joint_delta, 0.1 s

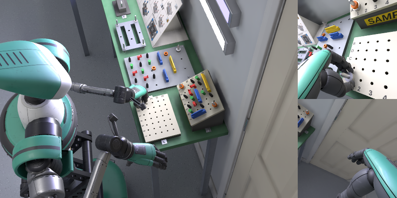R joints 102 84 -71 144 -99 87 -120, 350 -225 340, 0 0 -100, 100 0 0, 96, tips 15 -12 123, 21 106 124, 4 106 125, -13 107 122, -28 104 102. L joints -5 20 -24 125 -22 -99 70, 371 210 24, 0 1 -100, -69 -72 -1, 16, tips 15 -30 124, 24 -60 126, 7 -62 125, -10 -40 63, -21 -39 57. Torso joints 330. Base. Camera 336 -832 1652, 4 55 -84, 99 -14 -4

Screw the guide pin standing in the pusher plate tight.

R499498499500498500501500t500500500 L447653540553694695331485t502487497i498508498m500506498r500500498l501500497 B500500500
